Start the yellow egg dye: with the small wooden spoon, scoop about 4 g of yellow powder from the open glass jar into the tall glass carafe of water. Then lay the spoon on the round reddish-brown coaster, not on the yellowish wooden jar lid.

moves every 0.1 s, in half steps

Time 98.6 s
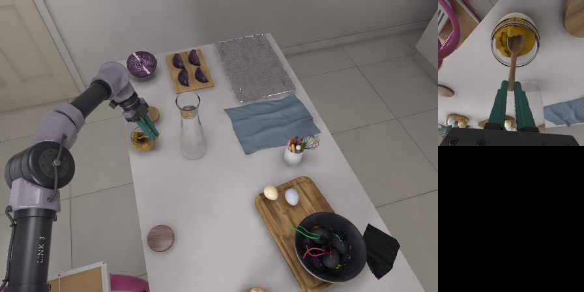C555 R439733418538590477547503588012e396655339

R503498495505502516500
R502500496505502516500
R505498496505500516500
R505500496507500515500
R502500496507502515500
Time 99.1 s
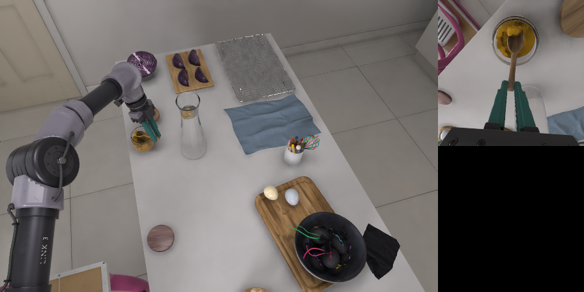C555 R440733417524595482547505588012e401648338

R502498496507502515500
R502498496507500515500
R500494497506500513500
R502494496506500511500
R501494494505500509500
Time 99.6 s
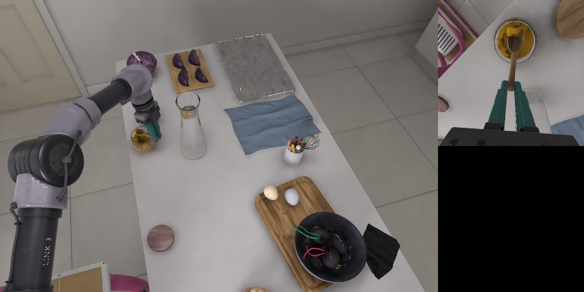C555 R441733417512598487547506588012e406642336

R499492496504500507500
R500492497504500507500
R500490497
R500490497503500503500
R499492498
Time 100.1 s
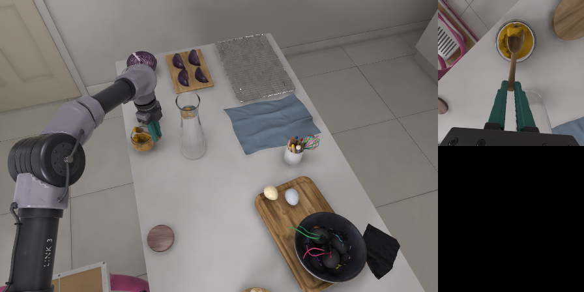C555 R441732417507599490547506588012e409639335

R500492497501500502500
hold
hold
hold
R499496498
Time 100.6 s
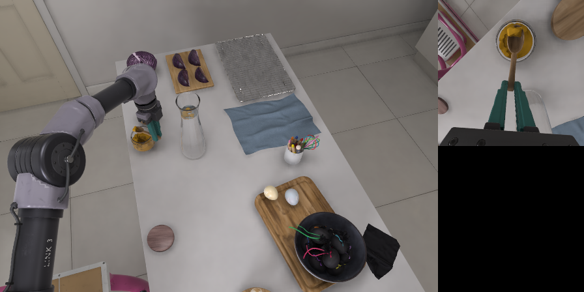C555 R441731417507599490547506588012e409638334

hold
R499494496
R499492496
R497488497501500502500
R499486498
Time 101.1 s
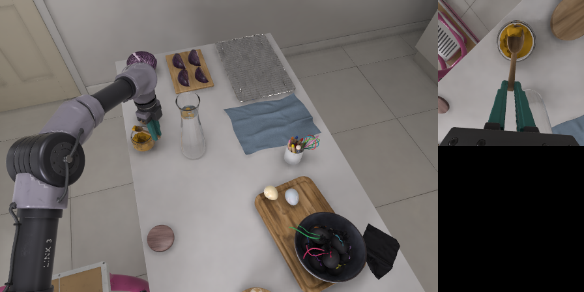C555 R441730416506599490547506588012e409637334

R497482497501500502500
R497478497501500502500
R497474497503500503500
R498472494
R498466494501500504500
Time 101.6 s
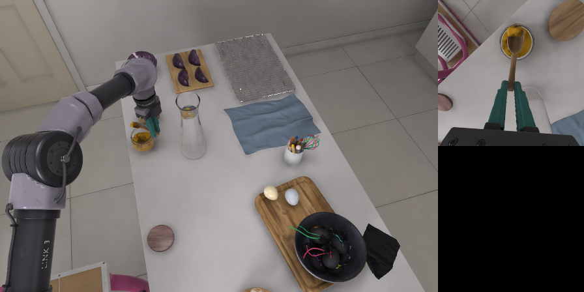C555 R440724416504600491547506588012e410634332

R497462497
R501462494501500504500
R499462493
R499460493503500503500
R498460494
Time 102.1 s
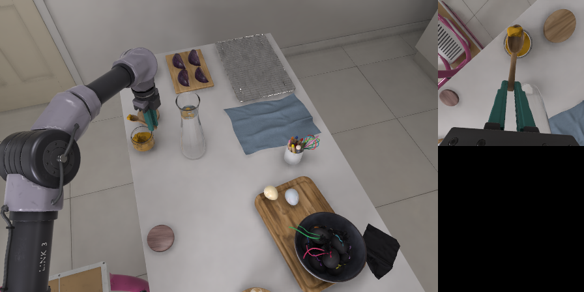C555 R440714415501600493546506588012e411628329

R501462494503500503500
R501460494
R505458493501502504500
R506456492
R511456491501504502500
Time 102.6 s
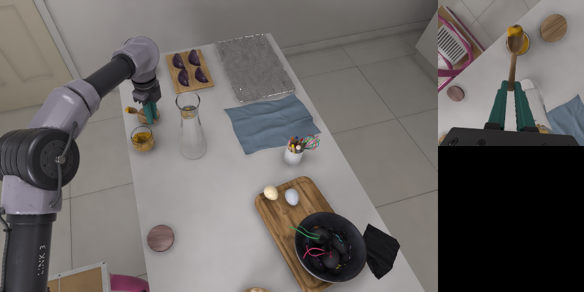C555 R442703414498600494547506588012e413623327

R512458490501504502500
R514460489503504503500
R515458490503504503500
R515460490500504503500
R516466492500504503500
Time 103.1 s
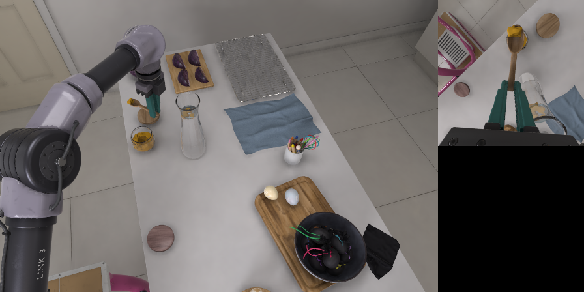C555 R446693412495600495550507586012e416619324

R516468492501504502500
R517470489501504502500
R517472489501504502500
R520476489501506502500
R522478489501506502500
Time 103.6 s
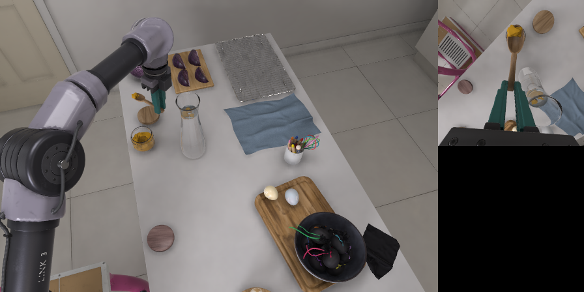C555 R452686410493600497554506584012e419616321

R528478490501506502500
R531478490500508500500
R532480489500508500500
R534484491501508502500
R535486492501508502500
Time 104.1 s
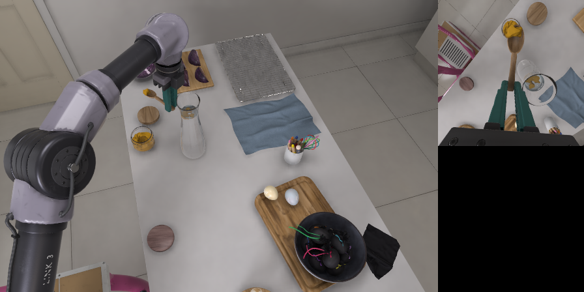C555 R461681408492600498560507579012e424616320

R535488492500508500500
R536492491500506500500
R535494492502506499500
R536498494502506499500
R535498492500506500500
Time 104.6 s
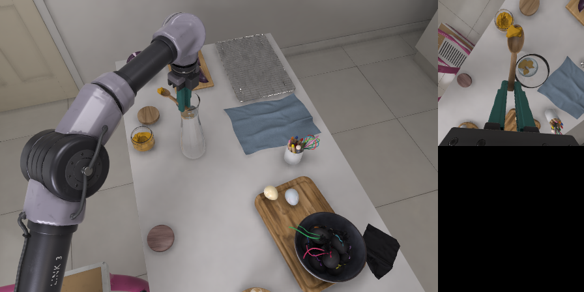C555 R471680406492600499565506576012e430618321

R536500491500506500500
R532500492
R531500493500504500500
R529502494500504500500
R526504494500504500500
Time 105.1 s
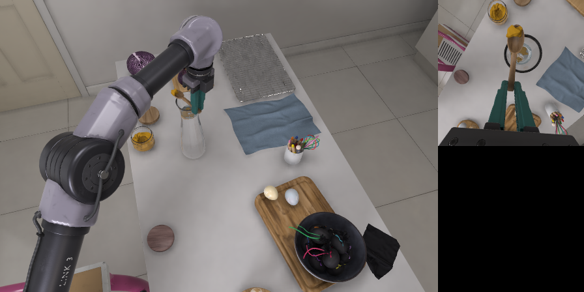C555 R480681405492600499568506573012e436621321

R522504492
R521502494500502500500
R516500497
R513500497
R510500497502502499500
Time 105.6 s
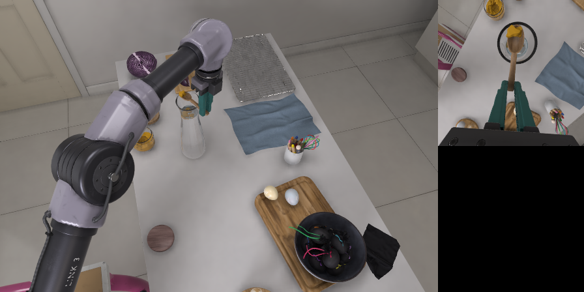C555 R485683404492600499569506572012e440623322

R506500498
R500498497
R500498497
hold
hold
